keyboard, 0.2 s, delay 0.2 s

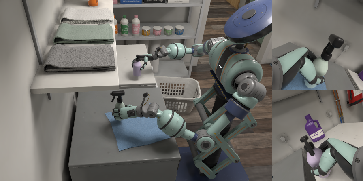R 30 931 1440, -50 52 -69, -81 -1 58, 52, tips 15 13 124, 21 79 126, 3 81 125, -13 79 121. L -71 921 993, -42 51 75, 87 0 49, 48, tips 15 -15 125, 20 -77 125, 3 -78 126, -13 -76 121. Camera 1036, 1 62 78, 100 -2 0

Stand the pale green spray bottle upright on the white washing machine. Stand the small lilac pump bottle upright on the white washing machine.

R> d17 w41 e7 x15 L> d24 r1 w42 e4 x15
